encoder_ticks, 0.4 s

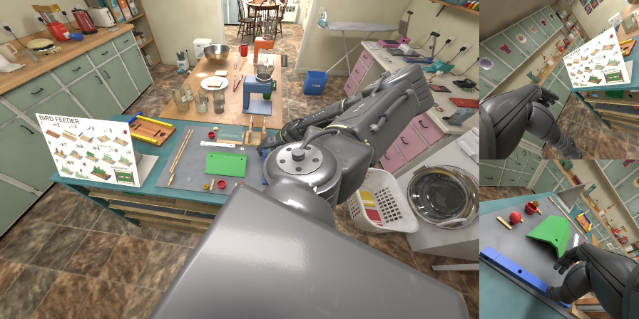R joints 71 115 -123 101 -16 17 75, 225 -551 90, 3 -9 -100, 95 31 1, 30, tips 13 18 104, 20 61 105, 5 60 106, -8 34 56, -18 33 50. L joints 92 62 -96 125 43 -56 64, 532 171 312, 25 -7 -97, -93 25 -26, 81, tips 13 10 103, 18 -89 104, 3 -90 105, -11 -90 102, -24 -88 86. Torso joints 873. Base. Head -60 52. Camera 90 -66 676, 31 -53 -79, -87 -50 0
2855,3361,648,3200,1861,2240,2901,30,13,18,104,20,61,105,5,60,106,-8,34,56,-18,33,50,3099,2748,959,3467,2543,1415,2777,81,13,10,103,18,-89,104,3,-90,105,-11,-90,102,-24,-88,86,873,0,0,2048,1366,2639

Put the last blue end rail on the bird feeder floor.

2968,3320,518,3141,1878,2284,2801,30,12,18,105,20,61,105,5,60,106,-9,33,55,-18,33,49,3099,2748,959,3467,2542,1414,2778,81,13,10,103,18,-89,104,3,-90,105,-11,-90,102,-24,-88,86,873,0,0,2048,1367,2639
